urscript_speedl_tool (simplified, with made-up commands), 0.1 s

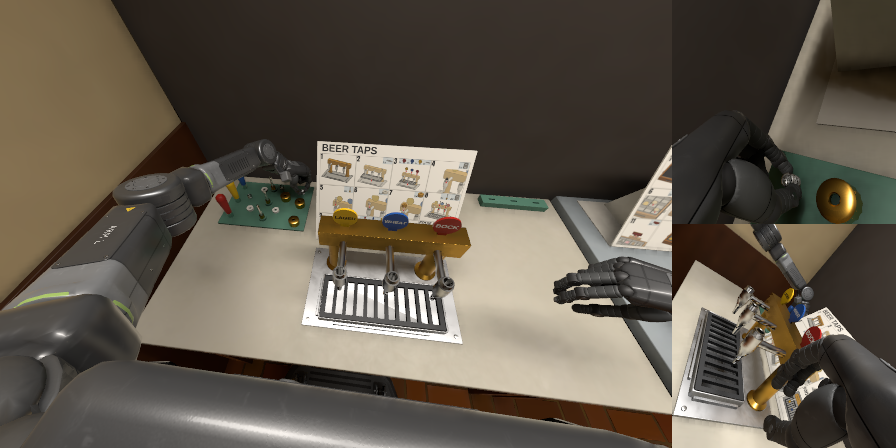R 412 396 126, -36 91 18, -82 -40 41, 26, tips 15 26 124, 24 67 126, 7 68 126, -10 40 66, -21 39 60. L -124 580 590, 0 100 0, -79 0 -62, 3, tips 15 -34 124, 16 -59 125, 7 -44 67, -10 -41 60, -21 -40 54. Base. Head 7 52. Camera 618, 0 80 60, 100 0 0

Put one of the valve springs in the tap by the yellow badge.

right: speedl(in_tool([0.000, 0.000, 0.000, 0.00, 0.00, 0.00]), a=5)
right: rq_move(185)
right: set_thumb([0.000, 0.000, 0.000])
right: set_index([0.000, 0.000, 0.000])
right: set_middle([0.000, 0.000, 0.000])
right: set_ring([0.000, 0.000, 0.000])
right: set_little([0.000, 0.000, 0.000])
left: speedl(in_tool([0.000, -0.002, -0.028, 0.00, 0.00, 0.00]), a=5)
left: rq_move(255)
left: set_thumb([0.000, 0.000, 0.000])
left: set_index([0.000, 0.000, 0.000])
left: set_middle([0.000, 0.000, 0.000])
left: set_ring([0.000, 0.000, 0.000])
left: set_little([0.000, 0.000, 0.000])
set_base([0.000, 0.000, 0.00])
set_head([0.00, 0.00])
